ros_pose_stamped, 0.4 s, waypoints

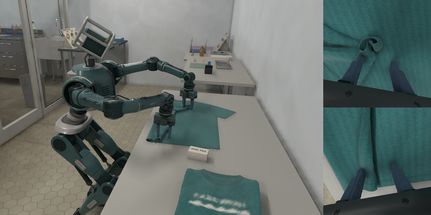R 491 -190 823, -4 0 -100, 100 1 -4, 50. L 593 232 831, 1 0 -100, 85 -52 1, 51. Base. Camera 652 -1398 1468, -13 92 -37, 99 16 3
right_pose: {position: {x: 0.4908, y: -0.1902, z: 0.8231}, orientation: {x: -0.704, y: -0.710, z: 0.016, w: 0.013}}
right_gripper: {position: 0.0498}
left_pose: {position: {x: 0.5928, y: 0.2320, z: 0.8306}, orientation: {x: 0.871, y: 0.490, z: 0.005, w: 0.006}}
left_gripper: {position: 0.0505}
base: {forward: 0.0000, left: 0.0000, turn_left: 0.000}

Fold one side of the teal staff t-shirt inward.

right_pose: {position: {x: 0.5388, y: -0.1872, z: 0.8228}, orientation: {x: -0.704, y: -0.710, z: 0.002, w: 0.001}}
left_pose: {position: {x: 0.6378, y: 0.2123, z: 0.8308}, orientation: {x: 0.869, y: 0.488, z: 0.041, w: 0.075}}
base: {forward: -0.0001, left: 0.0000, turn_left: 0.000}
